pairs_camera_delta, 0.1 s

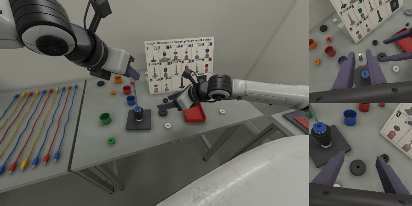R 53 -4 566, -54 17 82, 64 -55 54, 72. L -78 -98 415, 29 3 96, 91 29 -29, 25. Base. Head -25 46. Camera 494, 0 -70 -72

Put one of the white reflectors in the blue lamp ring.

R: position x=+0 y=+0 z=+0 | L: position x=+0 y=+1 z=+1 grip=-4
